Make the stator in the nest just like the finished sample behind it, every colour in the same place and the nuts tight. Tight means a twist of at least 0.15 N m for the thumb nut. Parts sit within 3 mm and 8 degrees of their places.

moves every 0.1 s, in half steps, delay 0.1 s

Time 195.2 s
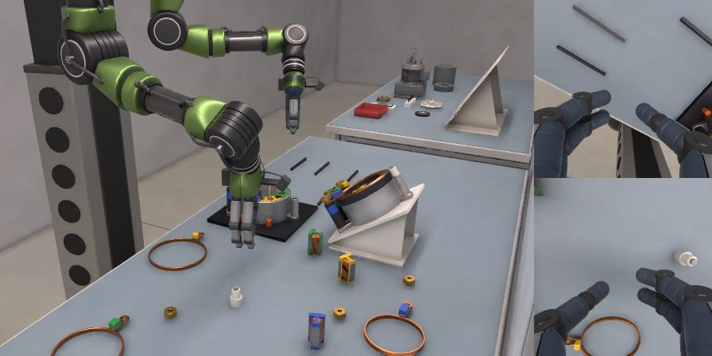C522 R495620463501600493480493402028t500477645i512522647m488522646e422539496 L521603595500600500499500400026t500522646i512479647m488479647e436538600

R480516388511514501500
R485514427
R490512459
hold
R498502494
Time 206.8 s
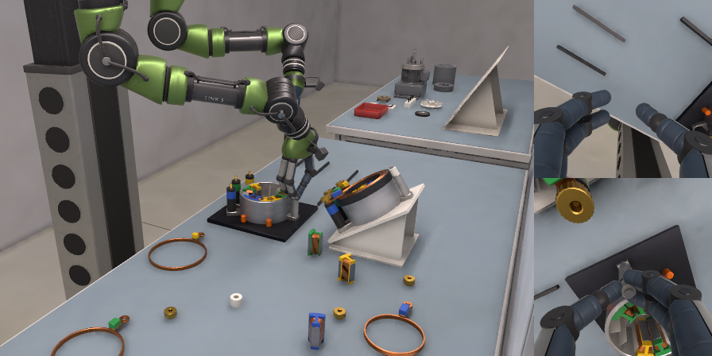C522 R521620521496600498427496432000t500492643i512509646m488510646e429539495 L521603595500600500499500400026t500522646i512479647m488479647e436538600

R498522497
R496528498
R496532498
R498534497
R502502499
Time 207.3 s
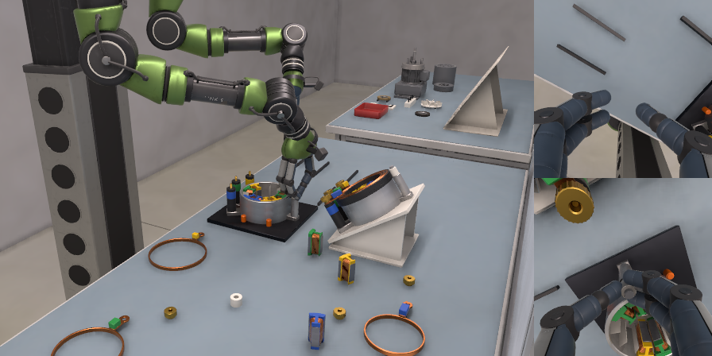C522 R521621521497600497426496432000t500492643i512509645m488510645e430539495 L520603595500600500499500400026t500522646i512479647m488479647e436538600

R499500498
hold
R499502498
hold
hold
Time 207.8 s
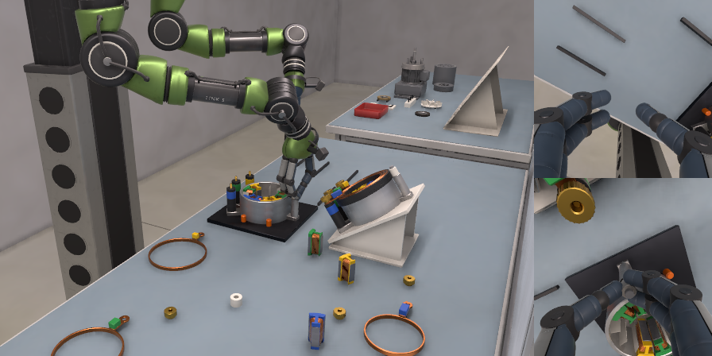C522 R521620521496600498427495432000t500492643i512509646m488511646e429539495 L521603595500600500499500400026t500522646i512479647m488479647e436538600

R496498498
R496496498
R498494497
Rt500516492i500484493m500485494
Ri500485493
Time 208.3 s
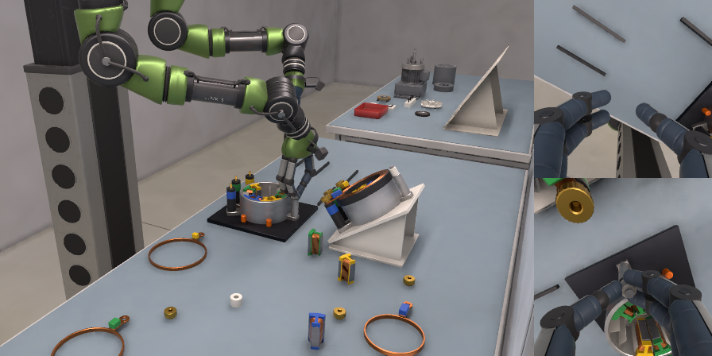C522 R521620520496600498427495432000t500492643i512509646m488511646e429539495 L521603595500600500499500400026t500522646i512479647m488479647e436538600

R497498500t500518491i500483492m500483493
Rt500520489i500481491m500482492
Rt500521488i500480490m500481491
Rt500517492i500484493m500485494
Rt500515493i500486494m500487494
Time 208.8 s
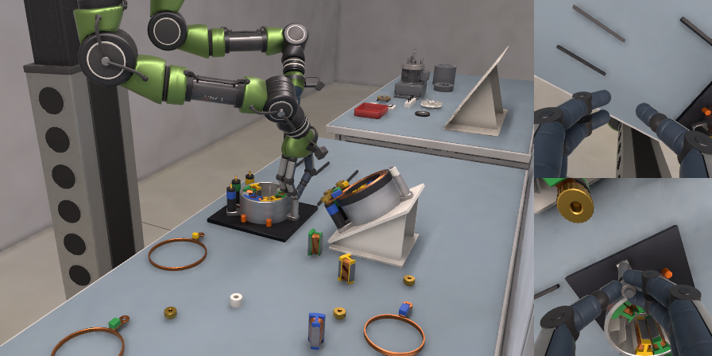C522 R521620520496600498427496432001t500492643i512509646m488510646e429539495 L521603595500600500499500400026t500522646i512479647m488479647e436538600

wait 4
R498500497
hold
hold
Rt500519490i500483492m500484493
Rt500521488i500481490m500482491
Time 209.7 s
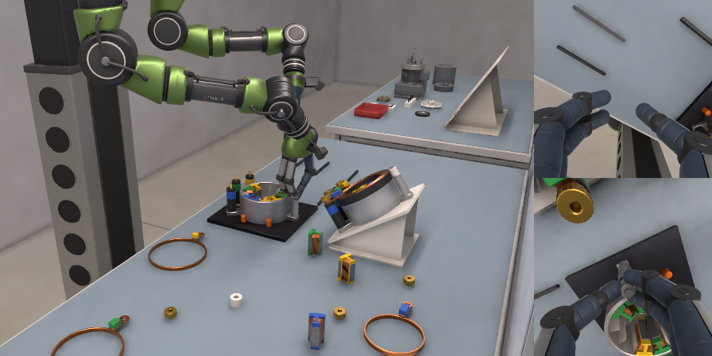C522 R521620520496600498427496432001t500491644i512509646m488511646e429539495 L521603595500600500499500400026t500522646i512479647m488479647e436538600

Rt500522487i500480490m500481491
hold
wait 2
R498496497
R498494497
hold
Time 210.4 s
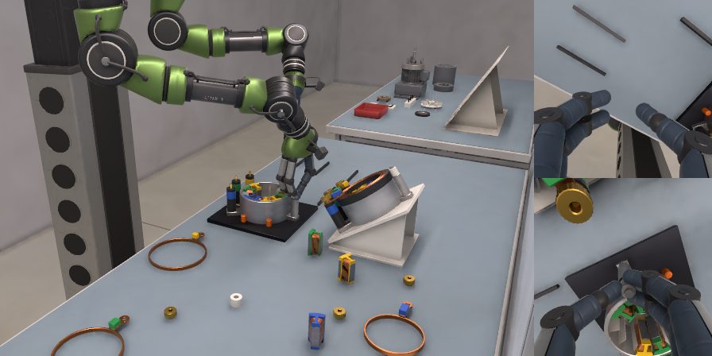C522 R521620520496600498427496432000t500492643i512508646m488510646e429539495 L521603595500600500499500400026t500522646i512479647m488479647e436538600

Rt500519490i500482491m500483492
Rt500520489m500482492
Rt500521488i500480490m500481491
hold
R497498500
hold
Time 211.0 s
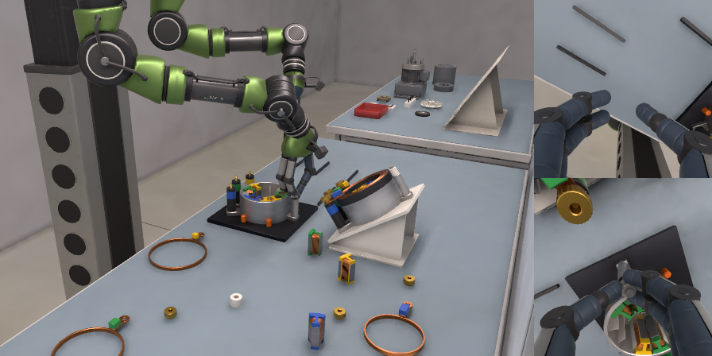C522 R521619520496600498427496432000t500492643i512508646m488510646e428539495 L521603595500600500499500400026t500522646i512479647m488479647e436538600

hold
R499474498t500516492i500485493m500486494
R499454498t500514493i500486493m500487494
R499456498
R497474500
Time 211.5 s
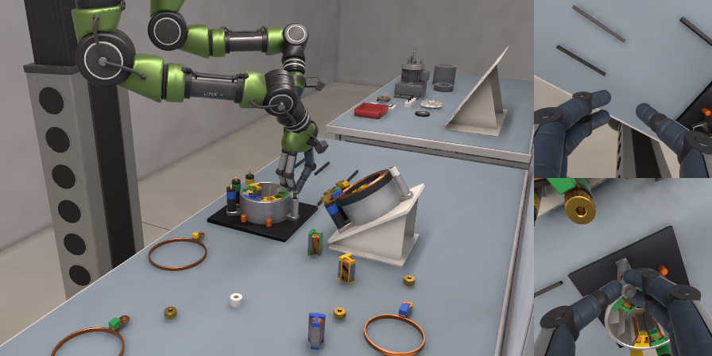C522 R521615520496600498427496432001t500492643i512509646m488511646e427539495 L521603595500600500499500400026t500522646i512479647m488479647e436538600

hold
hold
hold
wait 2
R498498501500486500500
R497498502499472498500
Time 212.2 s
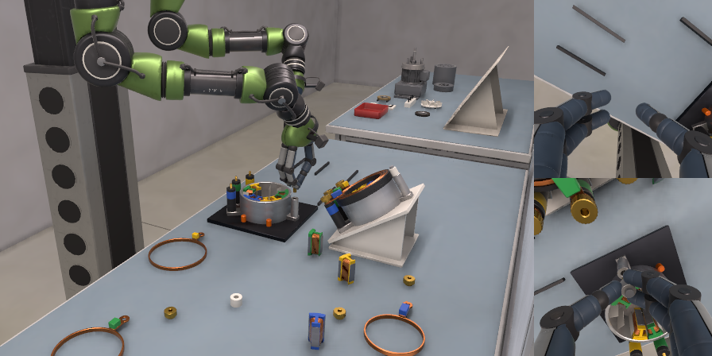C522 R521613520496600498427496432001t500492643i512509646m488511646e427539495 L521603595500600500499500400026t500522646i512479647m488479647e436538600

R497500502497462500500
R497500502497458500500
R497500502497458500500
R497500502497458500500
R497500502497458500500
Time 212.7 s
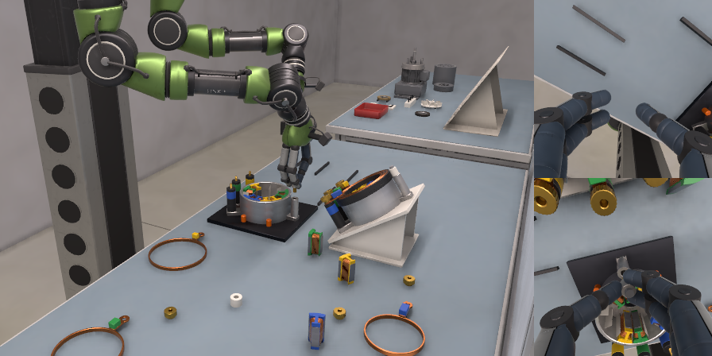C522 R521613521497600495445495417001t500492643i512509646m488511646e429539495 L521603595500600500499500400026t500522646i512479647m488479647e436538600

R497500502497456500500
R496500501497456500500
R496500501497456500500
R494500502497456500500
R495500504497458500500
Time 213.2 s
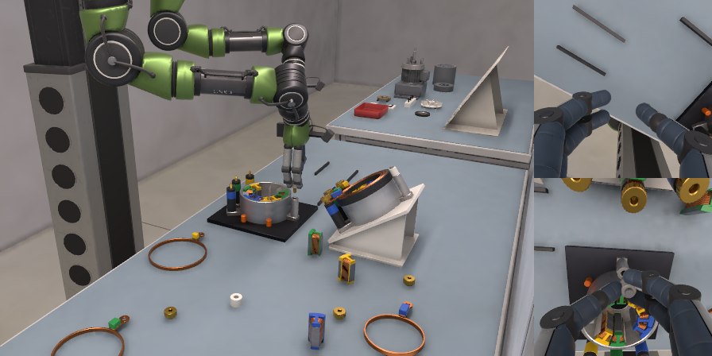C522 R520613521500600492473493404001t500492643i512509646m488511646e432539495 L521603595500600500499500400026t500522646i512479647m488479647e436538600

R495500504497458500500
R497500502497460500500
R498500501498470501500
R498500501
hold
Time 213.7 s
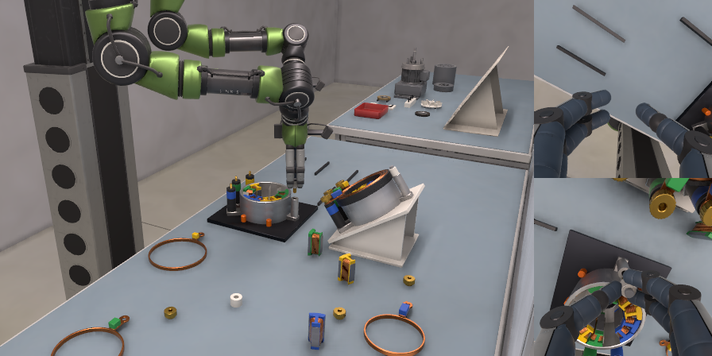C522 R520614521502600491501491400001t500492643i512509646m488511646e435538496 L521603595500600500499500400026t500522646i512479647m488479647e436538600

hold
hold
hold
R499502498
R498504497
R498508497
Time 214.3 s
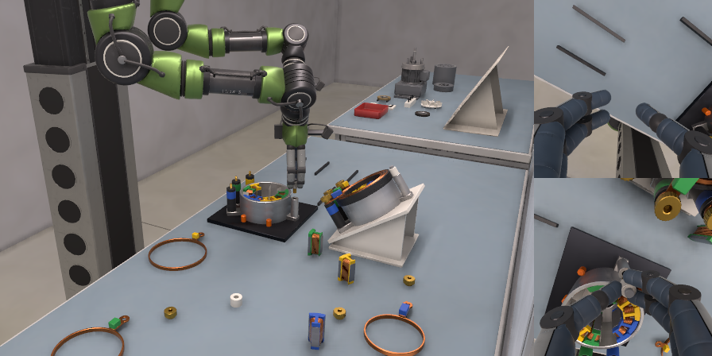C522 R520614521502600491504491401001t500492643i512509646m488511646e436538496 L521603595500600500499500400026t500522646i512479647m488479647e436538600

R498512497
R497514500
R497514500
R497514500
R499514498
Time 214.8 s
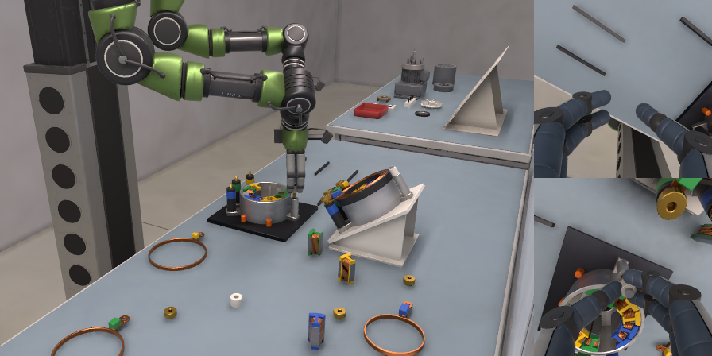C522 R520617521502600491504491401001t500492643i512509646m488511646e437538496 L521603595500600500499500400026t500522646i512479647m488479647e436538600

R497514500
R497514500
R497512500
R497508500
hold
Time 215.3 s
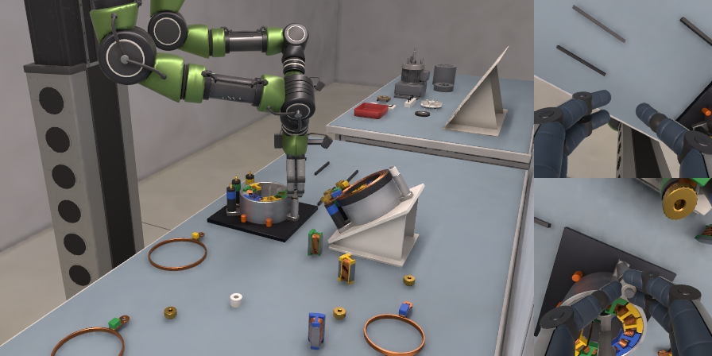C522 R520619521502600491504491401001t500492643i512509646m488511646e437538496 L521603595500600500499500400026t500522646i512479647m488479647e436538600

hold
R497500500
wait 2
R497502500
R497508500
R497512500
R497514500t500516492i500485493m500486494
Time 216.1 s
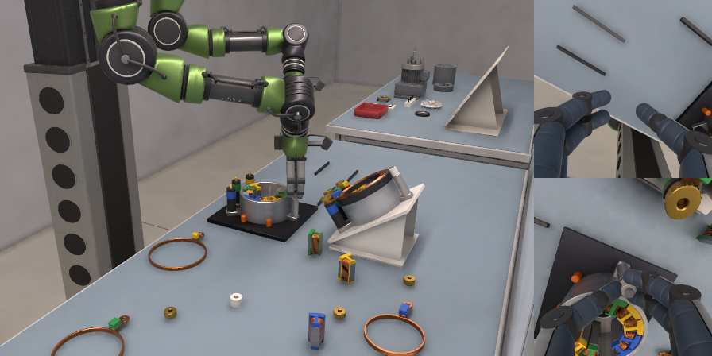C522 R520620521502600491504491401001t500492643i512509646m488511646e438538496 L521603595500600500499500400026t500522646i512479647m488479647e436538600

R497518500498498501500t500518491i500483492m500484493
R497524500t500520489i500481491m500482492
R497528500t500521488m500481491
R500500500500500500500
R499500498m500481492
